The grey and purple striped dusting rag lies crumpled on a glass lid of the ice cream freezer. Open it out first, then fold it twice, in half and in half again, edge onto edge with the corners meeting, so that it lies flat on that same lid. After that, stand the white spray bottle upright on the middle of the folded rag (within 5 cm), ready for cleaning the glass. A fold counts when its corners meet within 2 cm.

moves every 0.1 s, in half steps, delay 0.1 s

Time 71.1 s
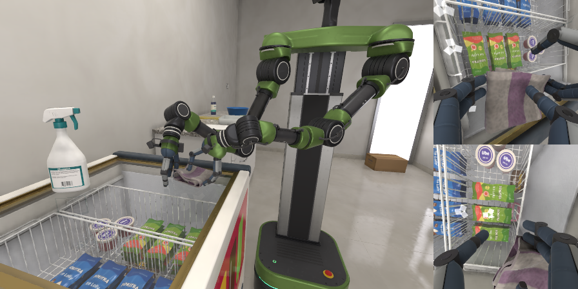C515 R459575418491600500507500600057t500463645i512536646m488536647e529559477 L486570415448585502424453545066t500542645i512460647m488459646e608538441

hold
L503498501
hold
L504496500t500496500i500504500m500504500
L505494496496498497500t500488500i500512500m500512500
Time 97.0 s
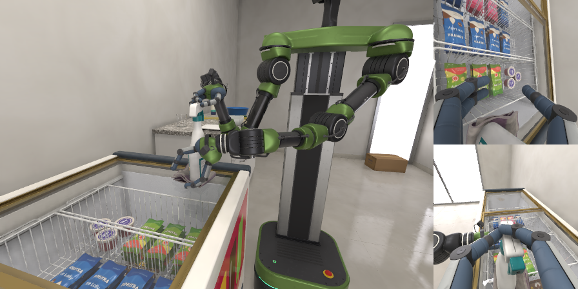C515 R486509425458534416409490541009t500485644i512499639m488525648e533564491 L475563395428569488432436536055t500536646i512465646m488464646e604529435

R504486503t500483501i500527506m500513499
R504486503t500476501i500535506m500519498
R503478505t500475501i500534504m500520499
R503468507i500524502m500512499
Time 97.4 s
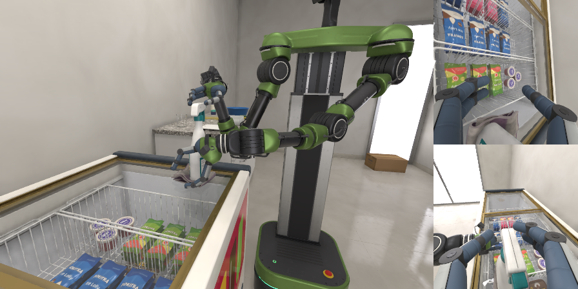C515 R487507425458534416409490541056t500463645i512531646m488542647e531563491 L475563395428569488432436536055t500536646i512465646m488464646e604530435

R504450514i500514501m500504500
R500438518500502500500t500496500
R477440526499504498500i500503500
R448452531496508495500m500499500
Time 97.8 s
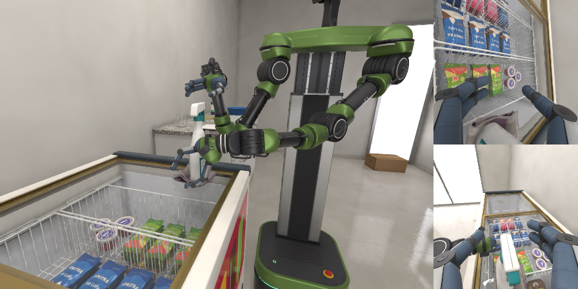C515 R486498427457534416410490542074t500454646i512544647m488546647e521558489 L475562395428569488432436536055t500536646i512465646m488464646e604529435

R424472536495510494500
R413486536495512494500
R409494536497512493500
R409496536497512493500
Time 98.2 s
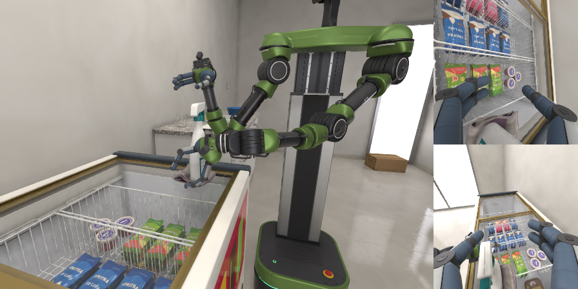C515 R471494434453534418412495548075t500454646i512545647m488546647e514554493 L475563395428569488432436536055t500536646i512465646m488464646e604530435

R409496536497512493500
R412496534495512494500
R439496524
hold
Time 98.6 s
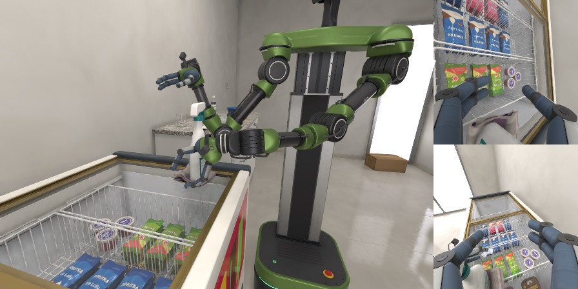C515 R456494439450534420415500553075t500454646i512545647m488546647e509551497 L475563395428569488432436536055t500536646i512465646m488464646e604530435

R495498504500502500500
hold
hold
hold
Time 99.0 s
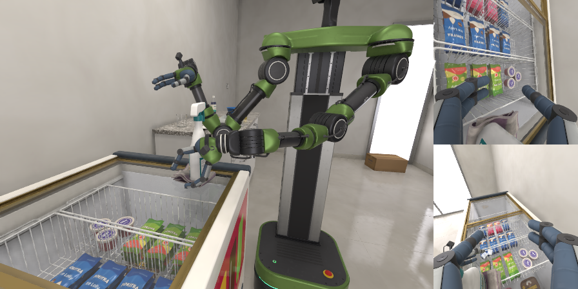C515 R454494440449534421416500554075t500454646i512545647m488546647e509550497 L475563395428569488432436536055t500536646i512465646m488464646e604530435

hold
hold
R503498501
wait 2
R500512500506508489500t500508500i500492500m500492500
R497524499513514476500t500512500i500488500m500488500
R496532497518520467500m500488500
R496534497519520465500t500509499i500493499m500493499
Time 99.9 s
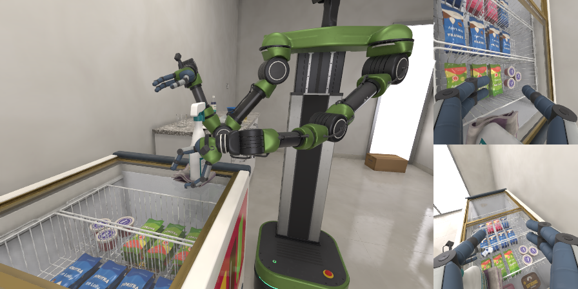C515 R454497439449542425419505558059t500462646i512538647m488538647e509550496 L475563395428569488432436536055t500536646i512465646m488464646e604530435

R495534498519522465500t500503500i500497500m500497500
R495536498519522465500t500510498i500492499m500492499
R495534498520522467500t500499500i500499500m500499500
R495536498518520467500
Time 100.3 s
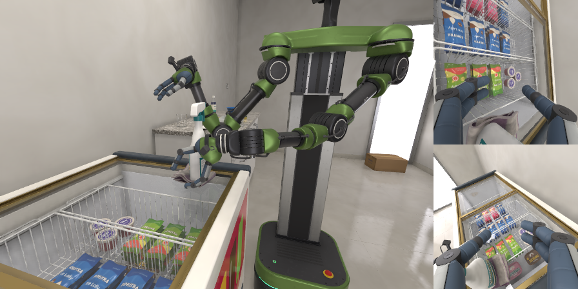C515 R452504439451560437429514569044t500470645i512531646m488531646e507548492 L475563395428569488432436536055t500536646i512465646m488464646e604530435

R495536498518520467500
R495536498516522468500m500502500
R494536496513522472500
R495536498512522474500i500501500
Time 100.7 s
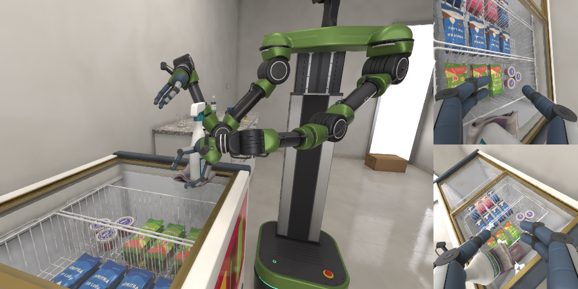C515 R451511439457575450442519579049t500466645i512532646m488532646e506547489 L475563395428569488432436536055t500536646i512465646m488464646e604530435

R495536498511520477500
R495536498511520477500
R493536499512522474500
R492538497513522472500
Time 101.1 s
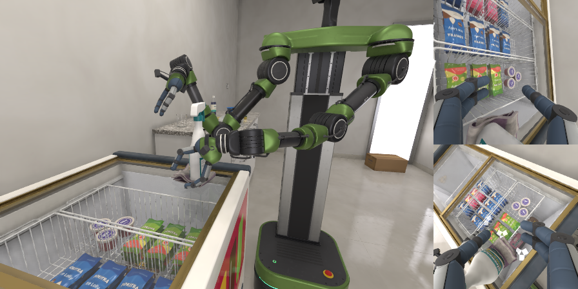C515 R450518438464584461455521587050t500466645i512533646m488533646e507547487 L475563395428569488432436536055t500536646i512465646m488464646e604530435

R492536497511520473500
R492538497512520474500
R493538499512520474500
R495538498511522473500
